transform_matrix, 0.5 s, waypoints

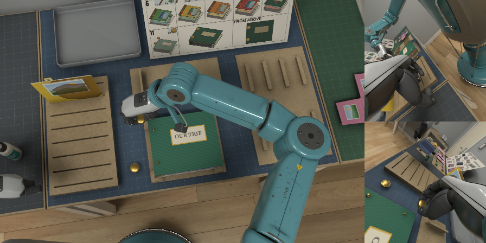R 498 -76 82, 0 0 -100, 14 99 0, 14, tips 13 32 124, 25 61 125, 6 62 125. L 345 227 94, 0 0 -100, -1 100 0, 23, tips 16 -20 106, 17 -73 107, 6 -44 74. Base. Camera 199 -143 979, 29 -4 -95, -14 -99 0
right matrix: -0.990 0.138 -0.004 0.498 0.138 0.990 0.005 -0.076 0.005 0.004 -1.000 0.082; gripper: 0.014; thumb: 0.013 0.032 0.124; index: 0.025 0.061 0.125; middle: 0.006 0.062 0.125
left matrix: -1.000 -0.010 0.002 0.345 -0.010 1.000 0.001 0.227 -0.002 0.001 -1.000 0.094; gripper: 0.023; thumb: 0.016 -0.020 0.106; index: 0.017 -0.073 0.107; middle: 0.006 -0.044 0.074
base: 0.000 0.000 0.000

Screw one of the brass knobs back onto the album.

right matrix: -0.973 -0.231 -0.005 0.490 -0.231 0.973 0.007 -0.087 0.004 0.008 -1.000 0.082; gripper: 0.000; thumb: 0.018 0.055 0.115; index: 0.022 0.051 0.121; middle: 0.006 0.050 0.120
left thumb: 0.016 -0.020 0.107; index: 0.016 -0.073 0.107; middle: 0.007 -0.044 0.073
